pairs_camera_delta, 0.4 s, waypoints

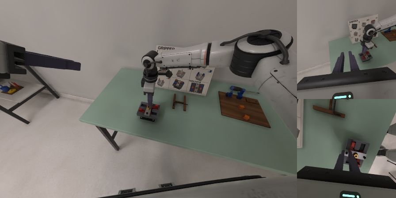R 10 17 594, 0 68 74, -15 73 -67, 17. L -233 -104 303, 35 -15 92, 90 32 -29, 19. Base. Head -7 48. Camera 530, 0 -67 -74

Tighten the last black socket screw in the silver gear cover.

R: position x=-3 y=-5 z=-23 rotation rx=+0.0 ry=-5.2 rz=-5.7 | base forward=+0 left=+0 turn_left=+0.0 | head pan=+0.1 tilt=+0.0
